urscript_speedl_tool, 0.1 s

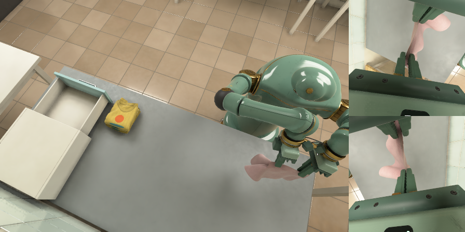R 379 770 129, -2 89 -46, -29 -44 -85, 2. L 459 768 96, -27 89 -36, 30 44 85, 9. Base. Camera 1060, -2 92 39, 100 2 0

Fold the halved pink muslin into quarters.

speedl(in_tool([0.000, 0.006, -0.010, -0.01, -0.02, 0.12]), a=5) # right
rq_move(255) # right
speedl(in_tool([0.006, -0.013, -0.002, 0.01, -0.04, 0.11]), a=5) # left
rq_move(244) # left
set_base([0.000, 0.000, 0.00])
